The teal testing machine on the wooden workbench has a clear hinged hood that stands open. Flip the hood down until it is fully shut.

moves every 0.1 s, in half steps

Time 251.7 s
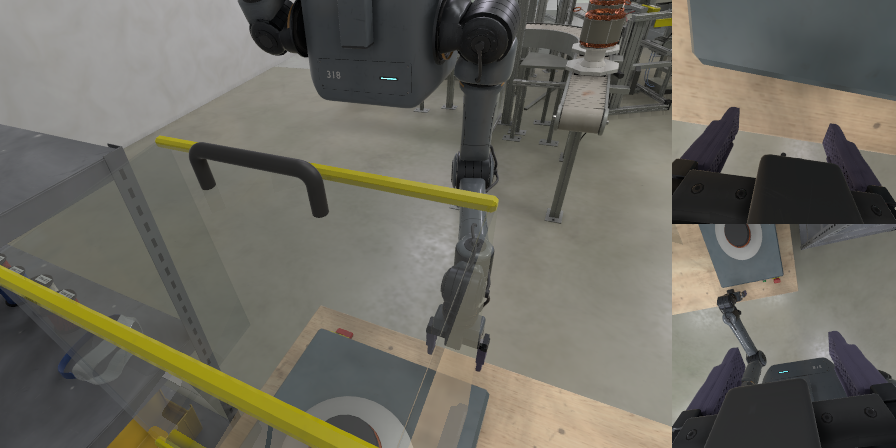C536 R473495416500600500412500547094e444475488 L546702391500600500412500547094e571635477

hold
B495500500
B481500500
B466500500
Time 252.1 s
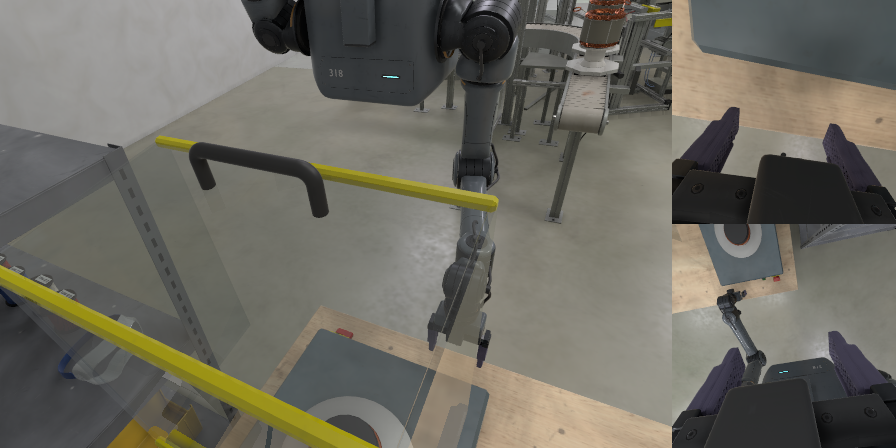C536 R475495421500600500412500547094e446475491 L548701395500600500412500547094e573635480

B456500500
B455500500
B462500500
B477500500
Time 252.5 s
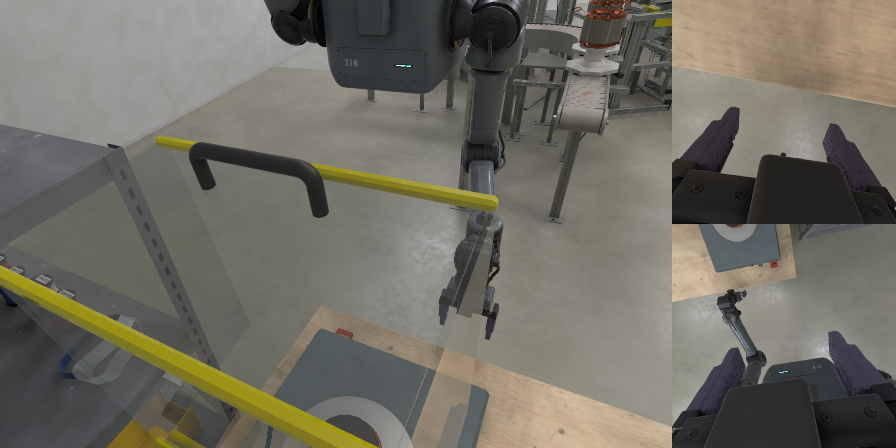C536 R484495437500600500412500547094e455475508 L557702412500600500412500547094e582635496

hold
hold
hold
hold
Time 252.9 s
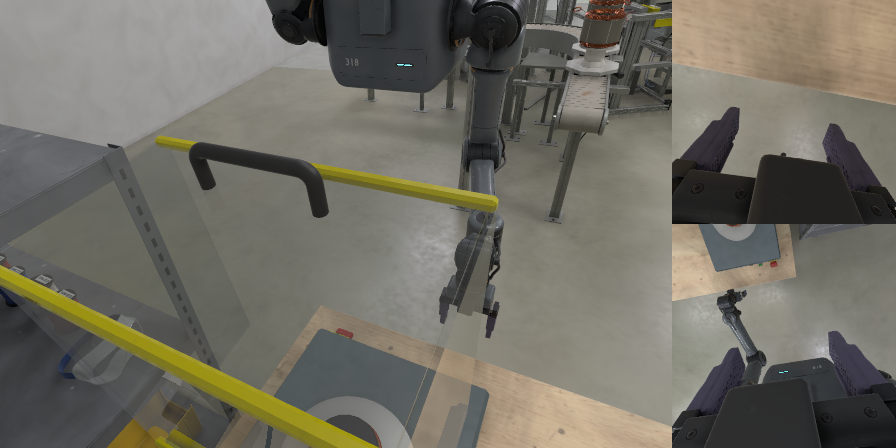C536 R484495437500600500412500547094e455475509 L557702412500600500412500547094e582635498

hold
hold
L490482491497494503460
L478460482494490507460
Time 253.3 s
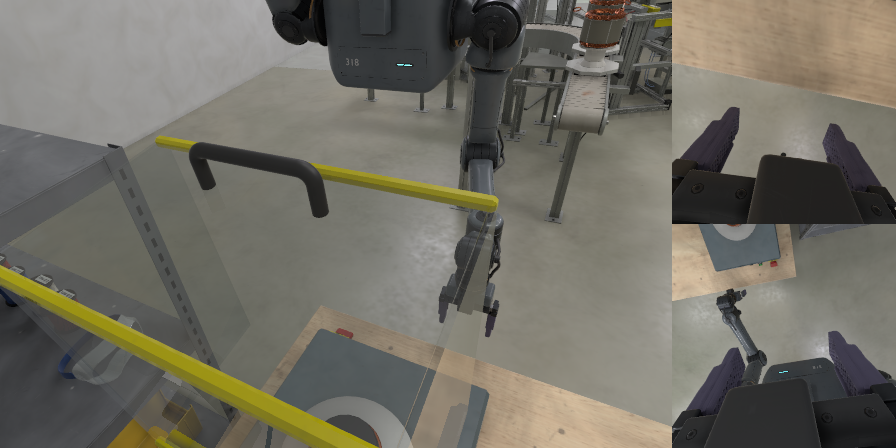C536 R484495437500600500412500547094e455475509 L555699410498600498411499545094e581635498

L462440471492484508460
L456424463489478510460
L453416461486476513460
L453416461486478513472
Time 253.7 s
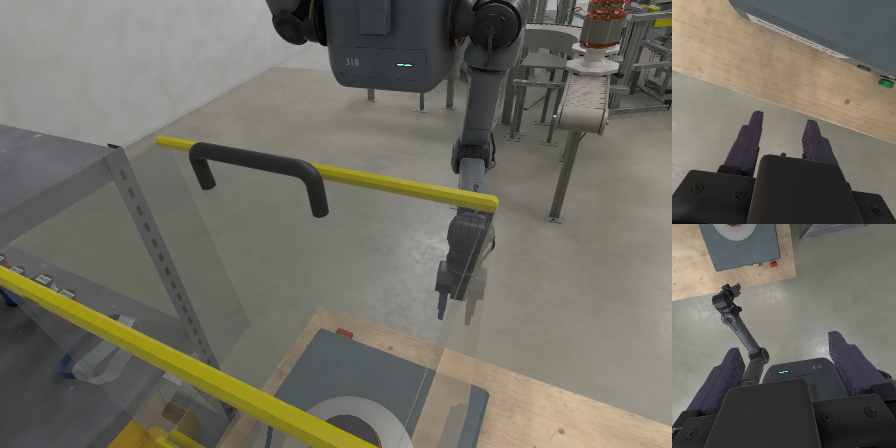C536 R484495437500600500412500547094e455475509 L546682403491599488405495530038e576635496

L454416461488478513500
L454414461490478516500
L454414463490478516500
L456412463488478515500
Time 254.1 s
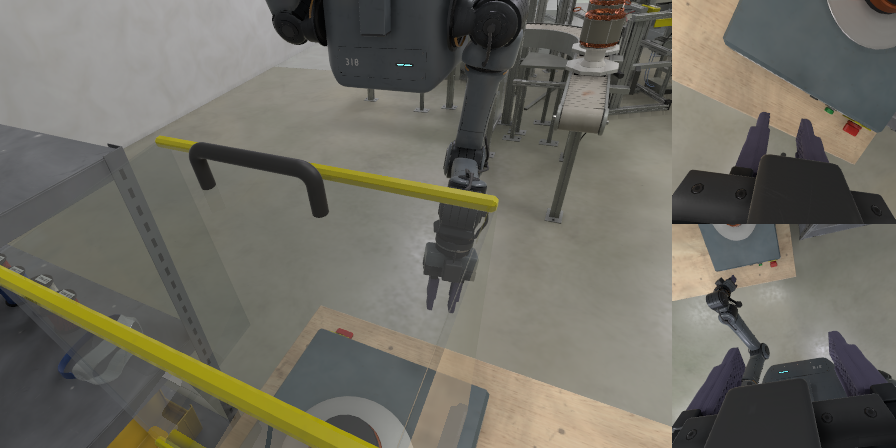C536 R484495437500600500412500547094e455475509 L535662394482596477402485514032e570635491

L458410462487480517500
L458412464489480518500
L458412464489480518500
L460410464489480520500
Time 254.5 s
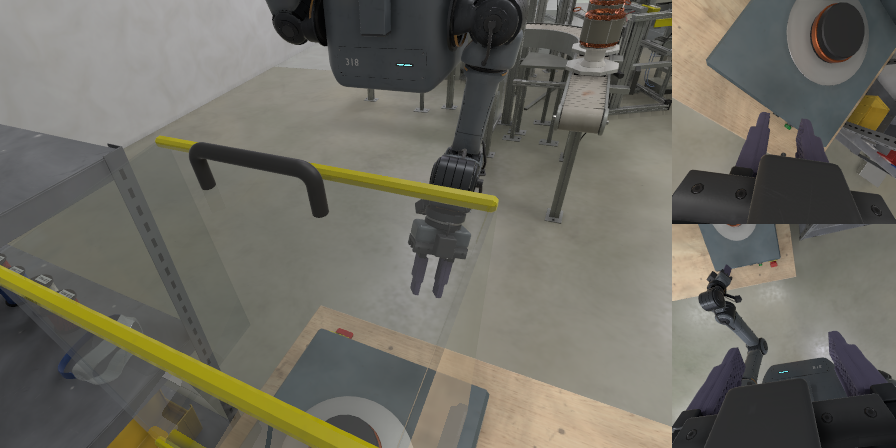C536 R484495437500600500412500547094e455475509 L526642386474590466404472500032e566635482

L459408466490480520500
L459408466490482520500
L464406466490482522500
L465406468490482522500
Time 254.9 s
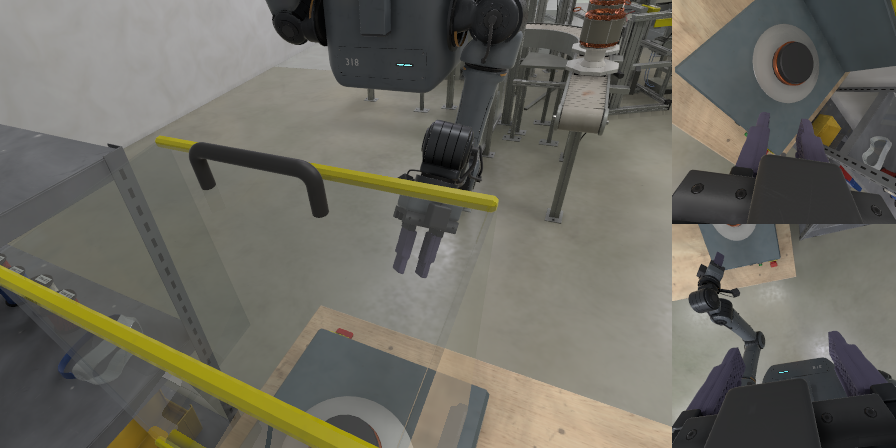C536 R484495437500600500412500547094e455475509 L518621378466582455411457489032e560633472

L465406468492482521500
L465404468492482523500
L467404468492482523500
L466406470492484523500
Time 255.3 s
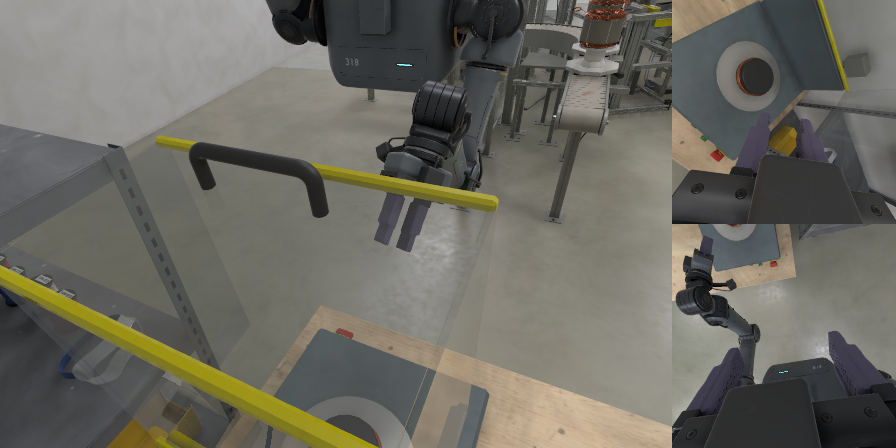C536 R484495437500600500412500547094e455475509 L510600371459573445421441480032e556628459

L469404469494484521500
L469404469494484521500
L469402469494484521500
L468404471496484522500
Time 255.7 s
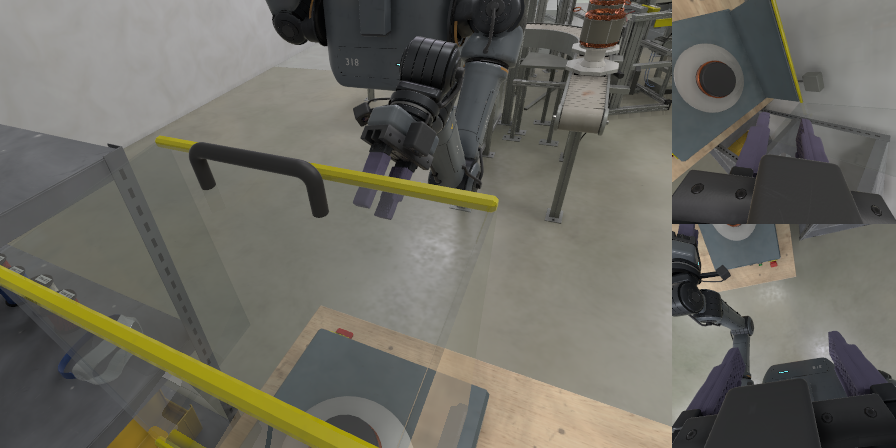C536 R484495437500600500412500547094e455475509 L503578365456564437435429474032e552620444

L471404470498484522500
L469406469498484522500
L467408468499482520500
L468408465501482519500
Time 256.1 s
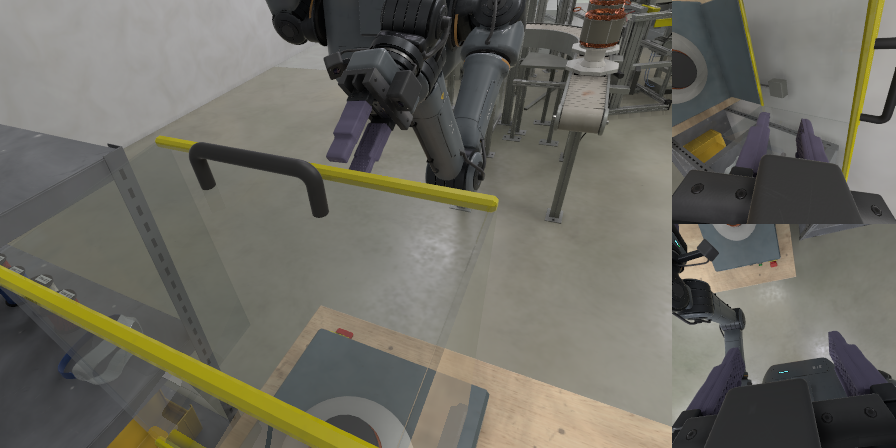C536 R484495437500600500412500547094e455475509 L496557357455556430452419466032e548607431

L468410458501482519500
L464414455501482519500
L461420450503482519500
L461428446504484518500
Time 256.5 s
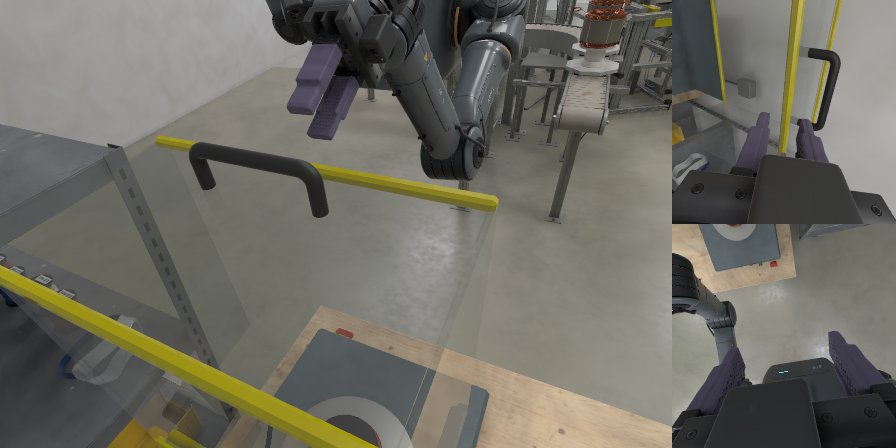C536 R484495437500600500412500547094e455475509 L488538347457552426469415458032e543590420

L467444454503486513500
L476464465500490508500
L486484482499496504500
L495496495
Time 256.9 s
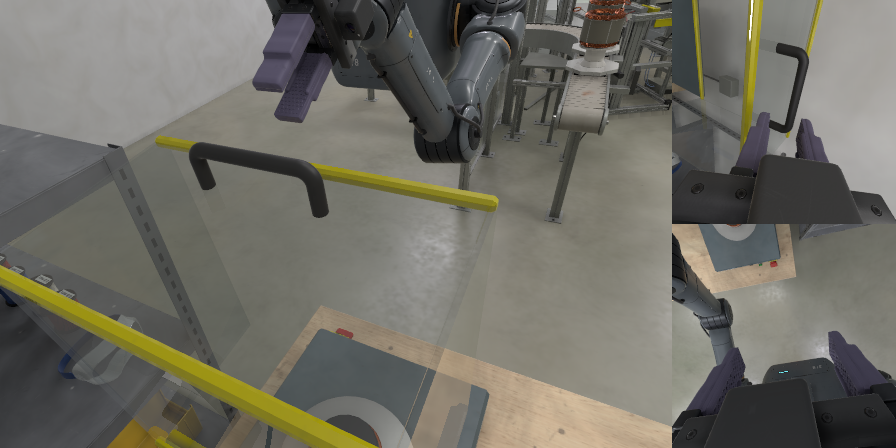C536 R484495437500600500412500547094e455475509 L483531340459550424476414456032e540579416

hold
hold
hold
hold
L493504480
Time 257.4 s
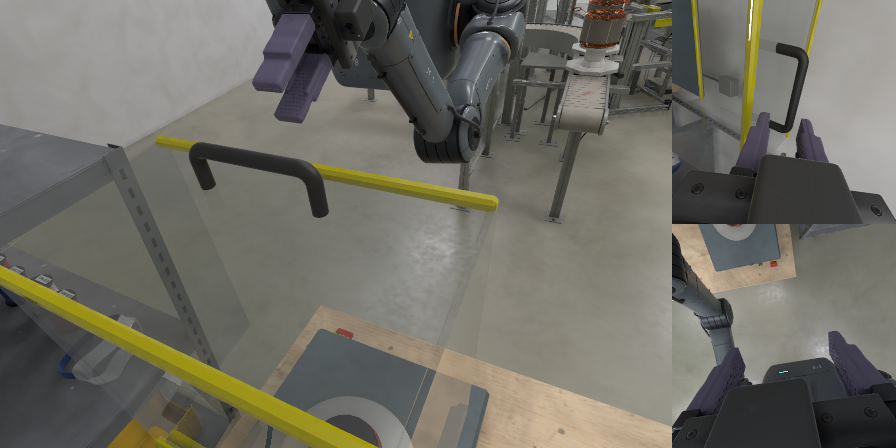C536 R484495437500600500412500547094e455475509 L483531340459550424476413456032e540579417

L487510457
L484512450
L484514452
L481518454
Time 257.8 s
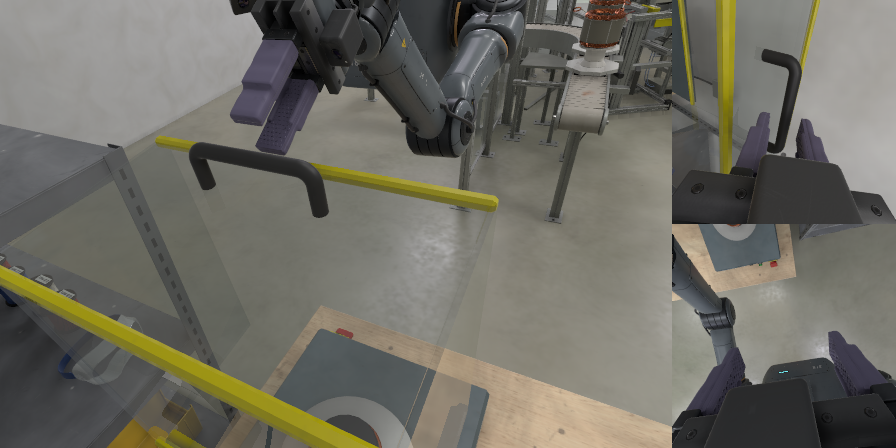C536 R484495437500600500412500547094e455475509 L479535329459550424476414456032e536576417

L482520458
L486518467
L487514478
L493508488
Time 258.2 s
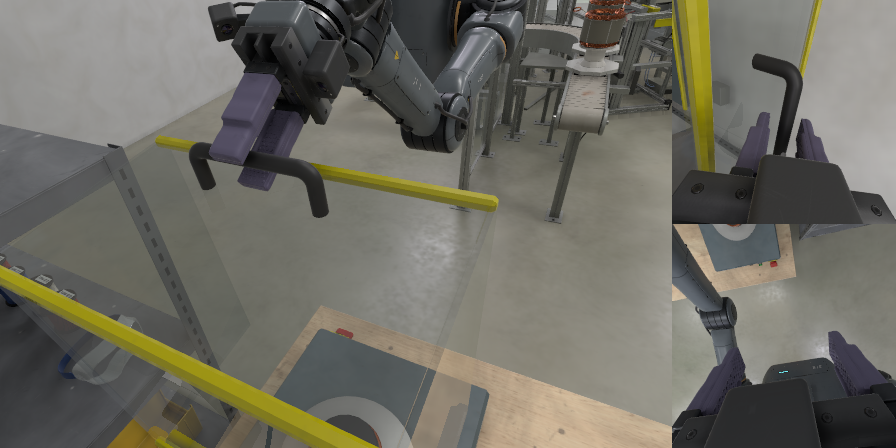C536 R484495437500600500412500547094e455475509 L476538322459550424476414456032e534574418

hold
hold
L502500501500500500468
hold
hold
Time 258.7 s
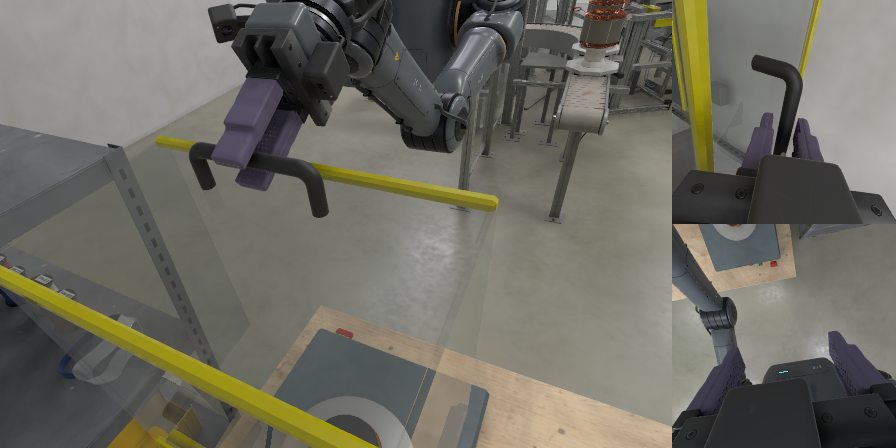C536 R484495437500600500412500547094e455475509 L476538322459550424476413456018e534574418

hold
hold
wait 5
L499498498
hold
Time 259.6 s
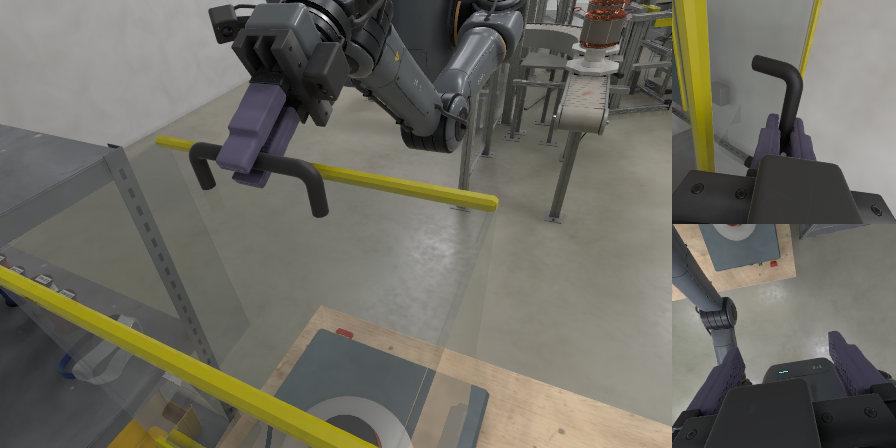C536 R484495437500600500412500547094e455475509 L476538322459550424476414456014e534574418

hold
L510502515495500505500
L522510535490500508500
L537522562482498512500
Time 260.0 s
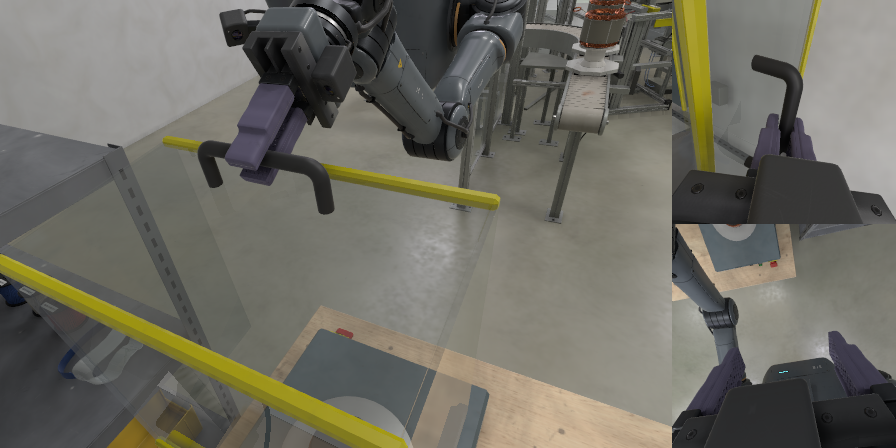C536 R484495437500600500412500547094e455475509 L478539326458546422477411460014e535580419

L545532578477498515500e555622535
L550542586476498514500
L548548583477498515500
L547552581477498515500
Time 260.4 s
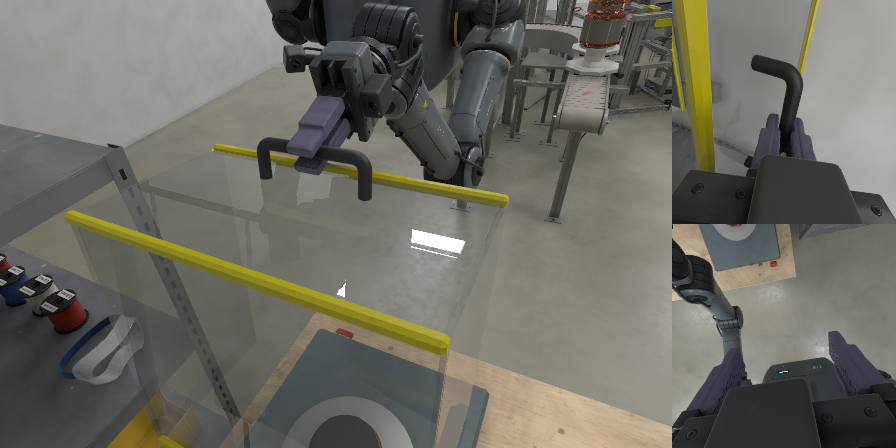C536 R484495437500600500412500547094e455475509 L487547341454529416486404475014e548606429

L545558578478498513500
L544564576480500511500
L543568573482500512500e589572586
L540574568485500510500e590560590
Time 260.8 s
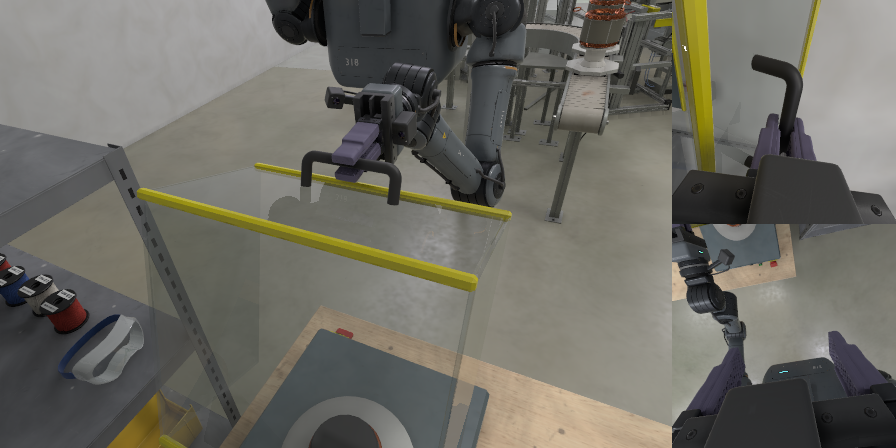C536 R484495437500600500412500547094e455475509 L497561360453506412497400495014e568626447

L539578564487500509500e586548595
L536584561492500506500e583536599
L535590557495500505500e580522596
L532594552e577512591
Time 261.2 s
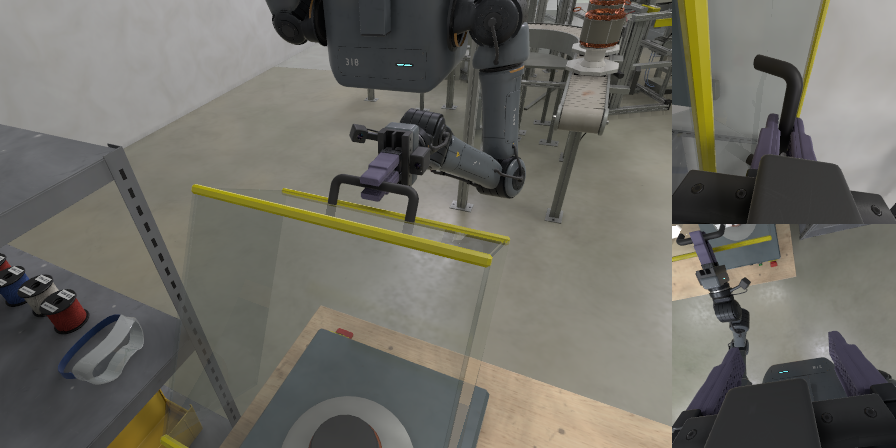C536 R484495437500600500412500547094e455475509 L504579374453494412502400506014e587634469

L529600547501500502500e574502582
L524602542e565494573
L523606537e557490565
L519608530e550486555
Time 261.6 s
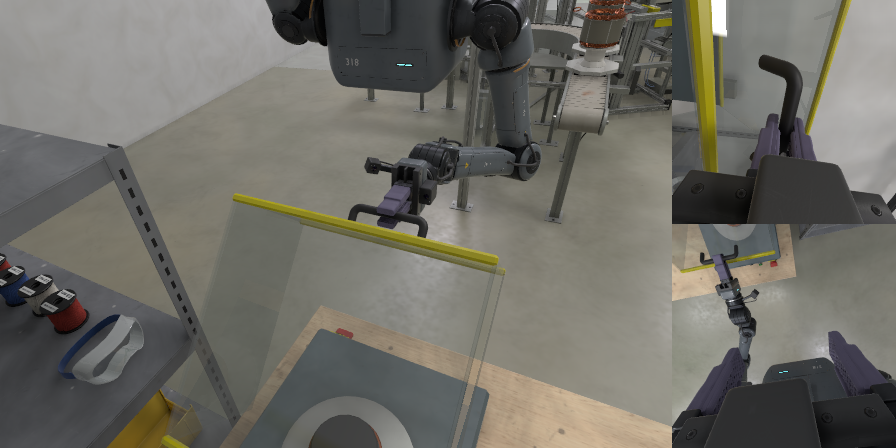C536 R484495437500600500412500547094e455475509 L510600385453492412503400508013e601633486

L516610525e540486544
L513614520e528490534
L510616515507500498500e518492525
L508614510509500496500
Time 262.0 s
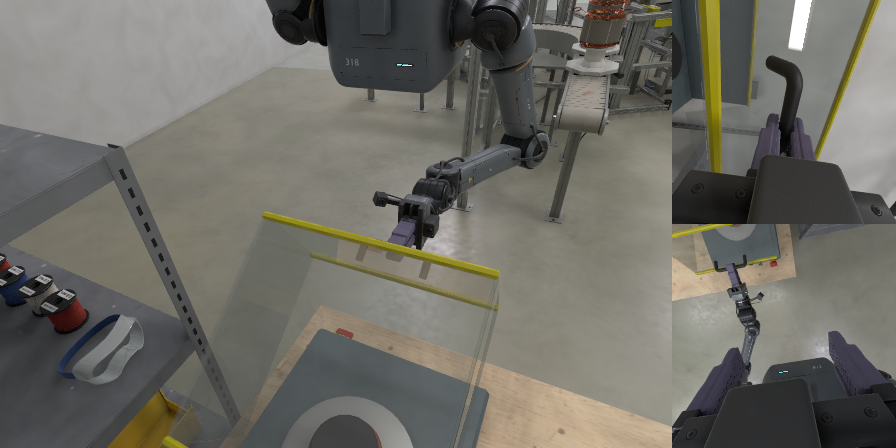C536 R484495437500600500412500547094e455475509 L513624390453494412503400506014e608631494

L505612503509500496500
L501614498509500496500
L500614494509500496500
L495612488509500496500
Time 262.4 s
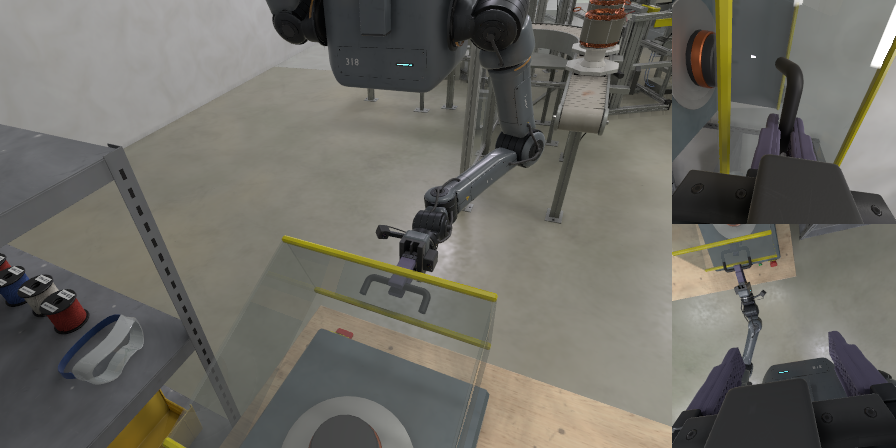C536 R484495437500600500412500547094e455475509 L514649391453499412500400501014e605631496

L494610484509500496500e470512482
L493596481507500496500e469512477
L492578483507500496500e468510479
L494562484
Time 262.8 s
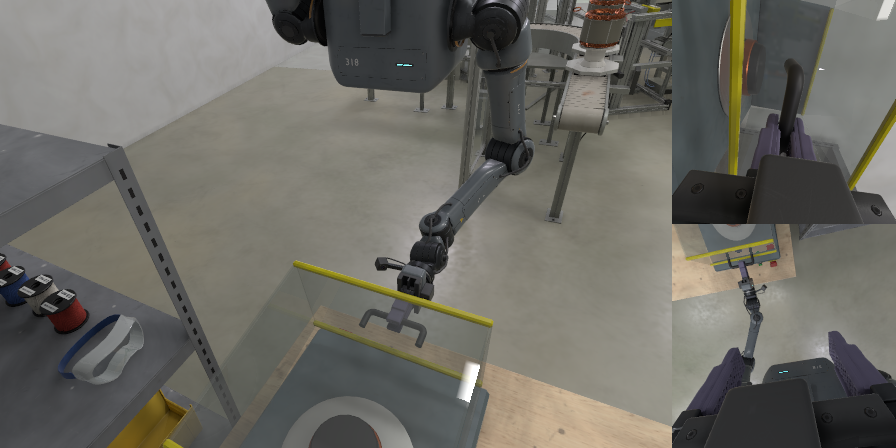C536 R484495437500600500412500547094e455475509 L512670388453503412498400497014e598634492

L495548486505500497500
L497536489
L498526493505500497500
L498520493
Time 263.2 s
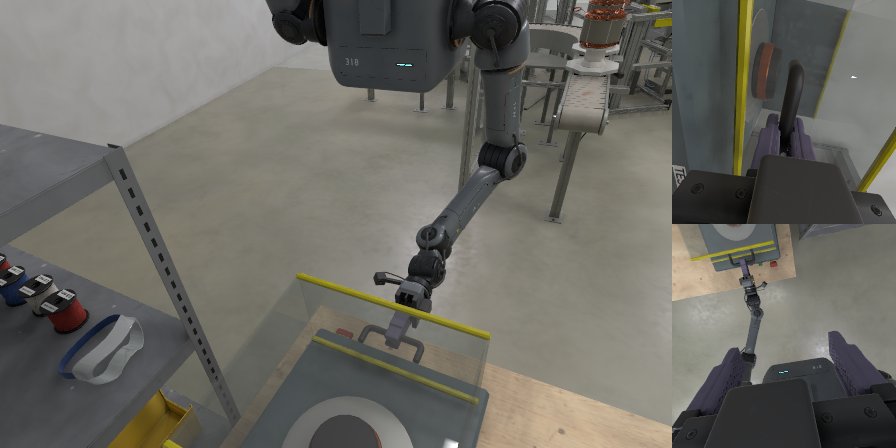C536 R484495437500600500412500547094e455475509 L511679386453505412497400495014e593635489

L499514496
L499510496
L501508498
L501506498
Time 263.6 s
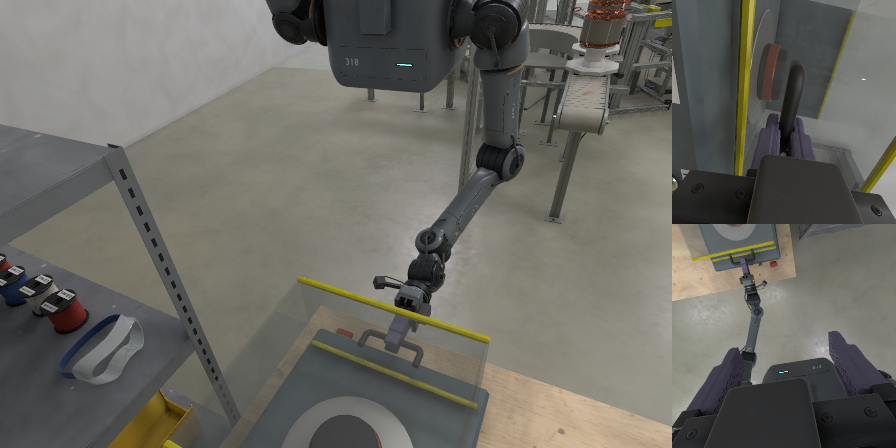C536 R484495437500600500412500547094e455475509 L510681385452506412497400495014e592635488

L501506498
L501506498
hold
hold
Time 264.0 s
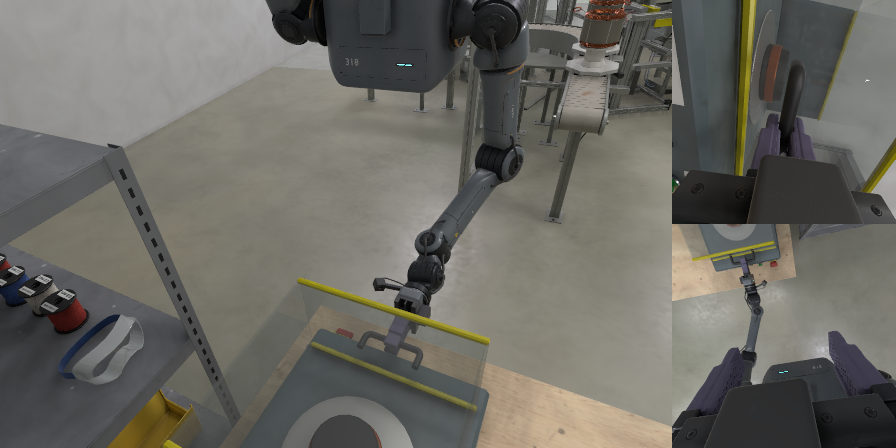C536 R484495437500600500412500547094e455475509 L510682385452506412497400495014e591635488

hold
L502500501502498499516
hold
hold
hold
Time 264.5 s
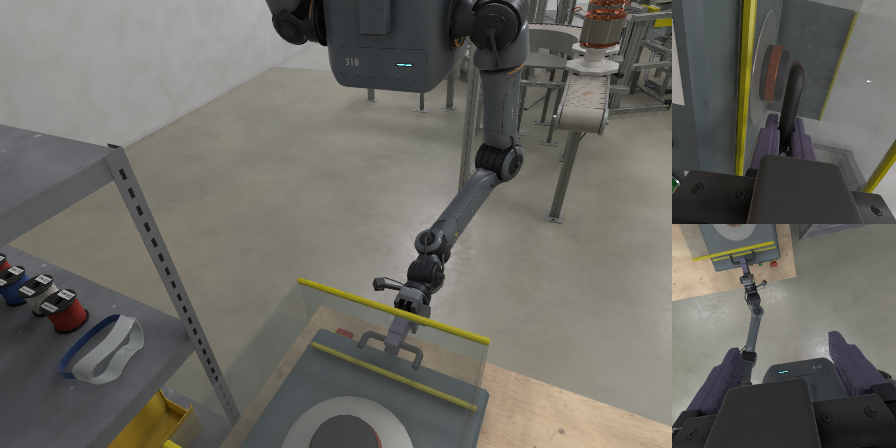C536 R484495437500600500412500547094e455475509 L510682385453506412497400494022e591635488

hold
hold
L502498507500500500520
L509496519
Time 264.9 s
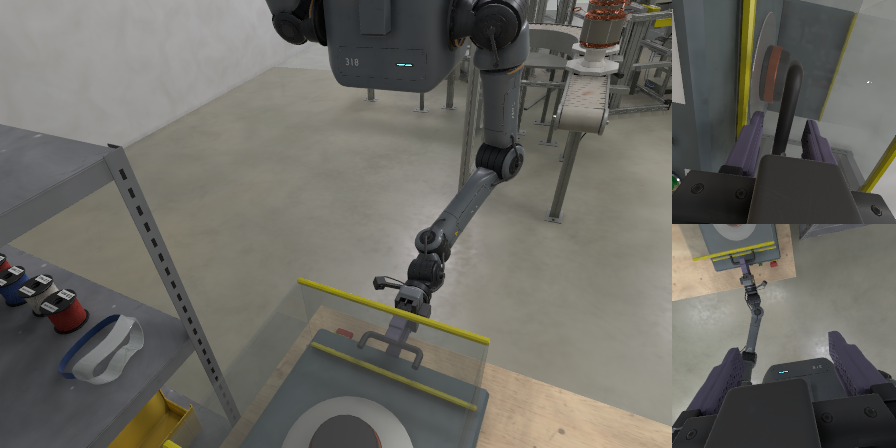C536 R484495437500600500412500547094e455475509 L511681386453507412497400494050e592635489

L521492539500500500540
L530486558500500500540
L539480572500500500530e557482550
L545474580
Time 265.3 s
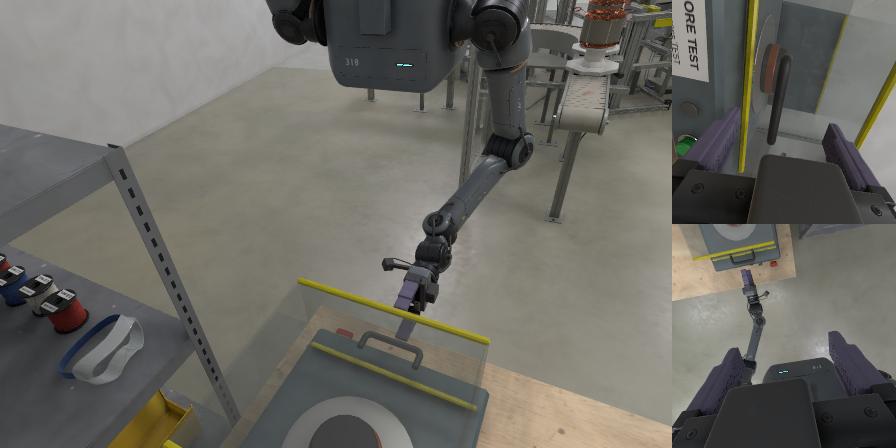C536 R484495437500600500412500547094e455475509 L518678399453507412497400494094e601632498

L542472575
L533474565
L522482541
L510492517
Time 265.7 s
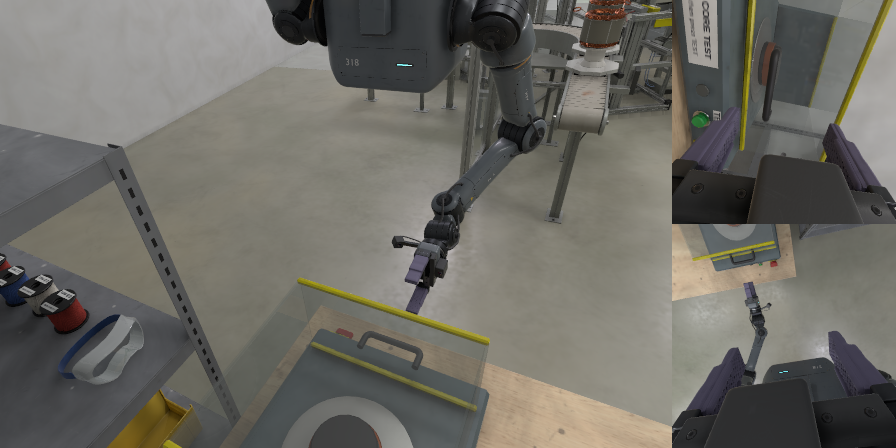C536 R484495437500600500412500547094e455475509 L525673412453507412497400494094e611627508

hold
hold
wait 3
L500502500
hold
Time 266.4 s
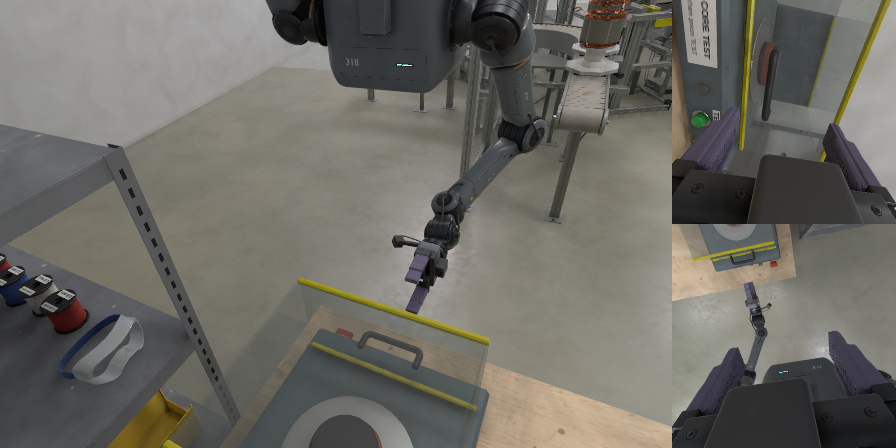C536 R484495437500600500412500547094e455475509 L525673411453507412497400494094e611627508

hold
hold
hold
hold
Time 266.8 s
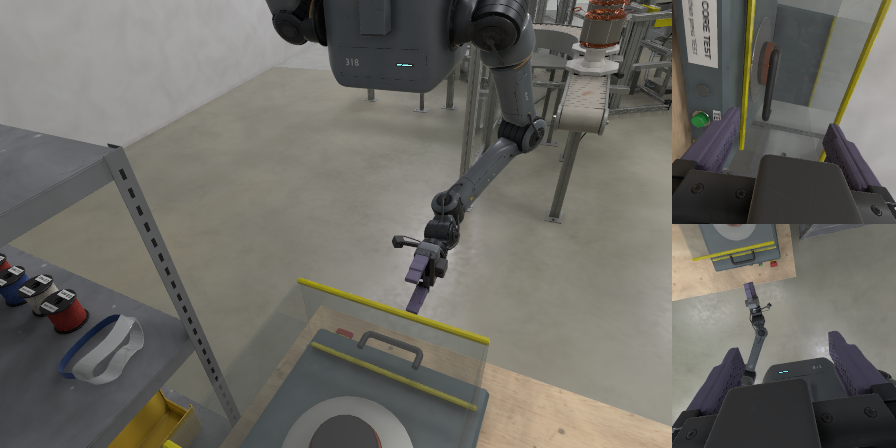C536 R484495437500600500412500547094e455475509 L525673411453507412497400494094e611627508

hold
hold
hold
hold
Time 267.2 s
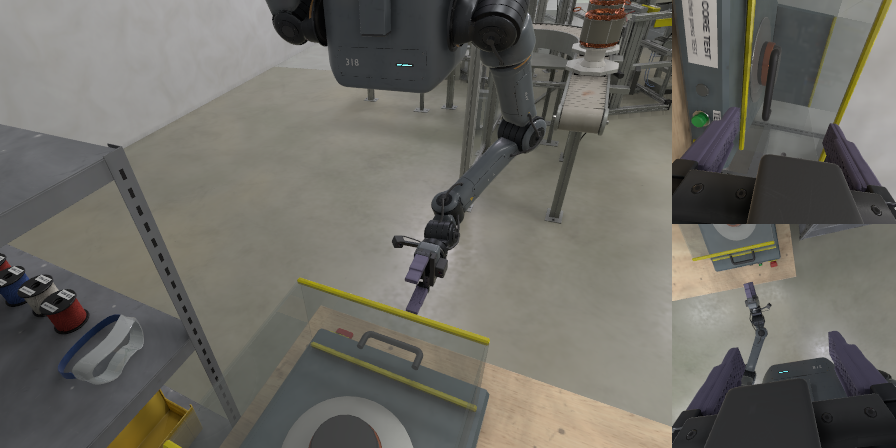C536 R484495437500600500412500547094e455475509 L525673411453507412497400494094e611627508

done
